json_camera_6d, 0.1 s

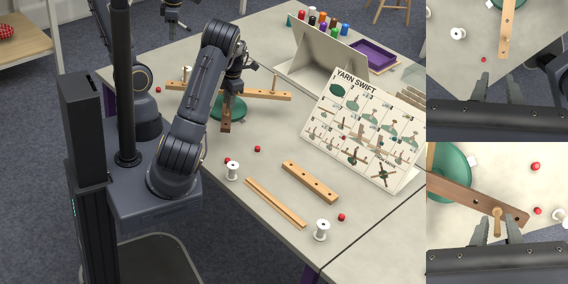R 56 -143 1828, -7 75 66, 43 62 -66, 28. L -151 -403 1880, -7 75 66, -6 65 -75, 28. Base. Camera 1260, 7 -75 -66
{"right": {"position": [0.056, -0.143, 1.828], "rotation": [0.900, -0.241, 0.363, 0.430, 0.619, -0.657], "gripper": 0.028}, "left": {"position": [-0.151, -0.403, 1.880], "rotation": [0.996, 0.090, 0.001, -0.058, 0.655, -0.753], "gripper": 0.028}, "base": [0.000, 0.000, 0.000]}

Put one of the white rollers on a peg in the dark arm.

{"right": {"position": [0.066, -0.171, 1.792], "rotation": [0.900, -0.240, 0.362, 0.430, 0.619, -0.657], "gripper": 0.058}, "left": {"position": [-0.151, -0.403, 1.880], "rotation": [0.996, 0.090, 0.001, -0.058, 0.656, -0.753], "gripper": 0.028}, "base": [0.000, 0.000, 0.000]}
